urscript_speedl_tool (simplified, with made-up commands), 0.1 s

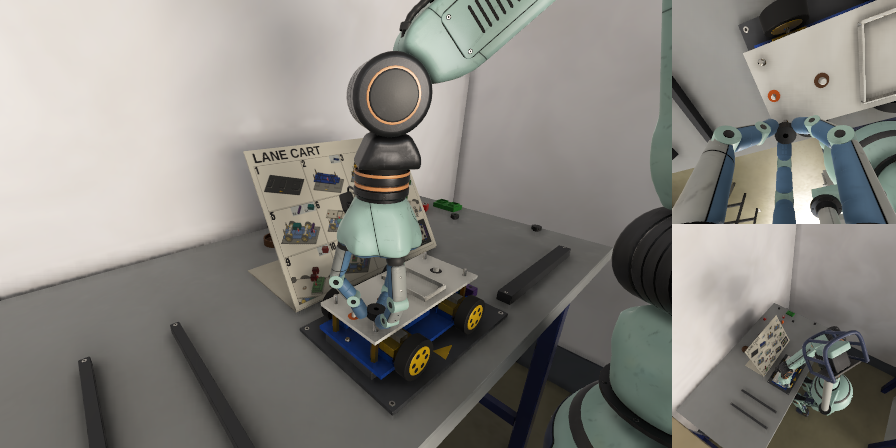R 49 252 348, 0 100 0, 99 0 -14, 19, tips 0 -16 146, 16 9 146, -15 9 146. Base. Camera 360, 0 37 93, 100 0 0

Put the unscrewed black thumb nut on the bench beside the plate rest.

speedl(in_tool([0.000, 0.000, 0.000, 0.00, 0.00, 0.00]), a=5)
rq_move(248)
set_thumb([0.000, 0.000, 0.000])
set_index([0.000, 0.000, 0.000])
set_middle([0.000, 0.000, 0.000])
set_base([0.000, 0.000, 0.00])
